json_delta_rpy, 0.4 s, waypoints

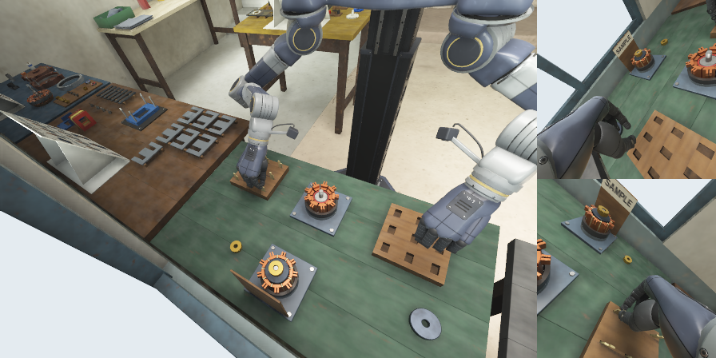R 458 -187 855, 0 0 -100, 100 -1 0, 0, tips 15 41 124, 17 54 125, 6 44 71, -9 40 63, -21 39 57. L 462 254 932, 0 0 -100, -91 43 0, 5, tips 15 -33 124, 16 -61 125, 7 -44 74, -10 -40 66, -22 -39 60. Base. Camera 780 165 1441, -46 -45 -77, -53 83 -17

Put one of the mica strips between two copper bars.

{"right": {"position": {"x": -0.6, "y": 0.0, "z": 5.9}, "thumb": {"thumb_x": 0.0, "thumb_y": 8.5, "thumb_z": -2.6}, "index": {"index_x": 1.0, "index_y": -7.8, "index_z": -2.8}, "middle": {"middle_x": 0.0, "middle_y": 0.1, "middle_z": -5.1}, "ring": {"ring_x": -0.9, "ring_y": -0.1, "ring_z": -4.9}, "little": {"little_x": 0.5, "little_y": 1.0, "little_z": -3.7}}, "left": {"position": {"x": 0.1, "y": 0.1, "z": 0.0}, "thumb": {"thumb_x": 0.1, "thumb_y": -0.4, "thumb_z": 0.1}, "index": {"index_x": 0.4, "index_y": 0.5, "index_z": 0.0}, "middle": {"middle_x": 0.0, "middle_y": -0.1, "middle_z": 0.0}, "ring": {"ring_x": 0.0, "ring_y": 0.0, "ring_z": -0.4}, "little": {"little_x": 0.1, "little_y": 0.0, "little_z": 0.0}}, "base": {"forward": -0.2, "left": 0.2, "turn_left": 0.0}}
